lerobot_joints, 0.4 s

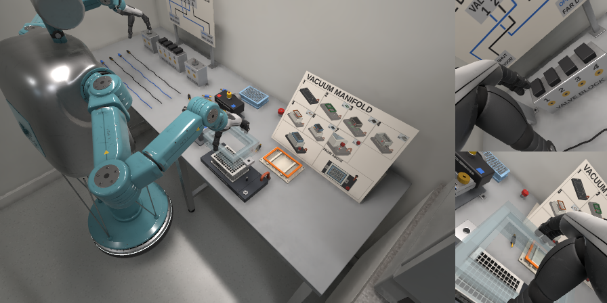R joints 110 129 -91 131 83 -63 11, 300 -510 972, 0 0 -100, 99 -13 0, 96, tips 16 -14 122, 20 113 119, 4 112 124. L joints 88 62 -64 117 63 -83 52, 530 280 1013, 0 0 -100, -100 0 0, 96, tips 15 12 123, 21 -106 124, 4 -106 125. Torso joints 252. Base. Camera -162 -914 1636, 48 43 -77, 66 -75 -1
{"right_j1.pos": 110.4, "right_j2.pos": 128.7, "right_j3.pos": -90.8, "right_j4.pos": 131.1, "right_j5.pos": 83.1, "right_j6.pos": -63.3, "right_j7.pos": 10.8, "right_grip.pos": 100, "right_thumb_x.pos": 16.0, "right_thumb_y.pos": -13.6, "right_thumb_z.pos": 121.6, "right_index_x.pos": 20.4, "right_index_y.pos": 113.2, "right_index_z.pos": 119.2, "right_middle_x.pos": 4.1, "right_middle_y.pos": 111.8, "right_middle_z.pos": 123.5, "left_j1.pos": 88.3, "left_j2.pos": 62.0, "left_j3.pos": -64.1, "left_j4.pos": 117.1, "left_j5.pos": 62.8, "left_j6.pos": -83.5, "left_j7.pos": 51.5, "left_grip.pos": 100, "left_thumb_x.pos": 15.2, "left_thumb_y.pos": 12.0, "left_thumb_z.pos": 123.1, "left_index_x.pos": 21.2, "left_index_y.pos": -105.7, "left_index_z.pos": 124.2, "left_middle_x.pos": 4.1, "left_middle_y.pos": -106.2, "left_middle_z.pos": 125.3, "t1.pos": 252.0, "forward.pos": 0.0, "left.pos": 0.0, "turn_left.pos": 0.0}

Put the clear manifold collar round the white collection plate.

{"right_j1.pos": 109.3, "right_j2.pos": 129.7, "right_j3.pos": -97.5, "right_j4.pos": 131.5, "right_j5.pos": 78.4, "right_j6.pos": -57.1, "right_j7.pos": 11.2, "right_grip.pos": 100, "right_thumb_x.pos": 14.3, "right_thumb_y.pos": 8.5, "right_thumb_z.pos": 124.5, "right_index_x.pos": 19.9, "right_index_y.pos": 90.9, "right_index_z.pos": 125.2, "right_middle_x.pos": 4.6, "right_middle_y.pos": 90.1, "right_middle_z.pos": 125.5, "left_j1.pos": 88.2, "left_j2.pos": 62.1, "left_j3.pos": -64.1, "left_j4.pos": 117.1, "left_j5.pos": 62.8, "left_j6.pos": -83.4, "left_j7.pos": 51.5, "left_grip.pos": 100, "left_thumb_x.pos": 15.2, "left_thumb_y.pos": 12.0, "left_thumb_z.pos": 123.1, "left_index_x.pos": 21.2, "left_index_y.pos": -105.7, "left_index_z.pos": 124.2, "left_middle_x.pos": 4.1, "left_middle_y.pos": -106.2, "left_middle_z.pos": 125.3, "t1.pos": 252.1, "forward.pos": -0.1, "left.pos": 0.0, "turn_left.pos": 0.0}
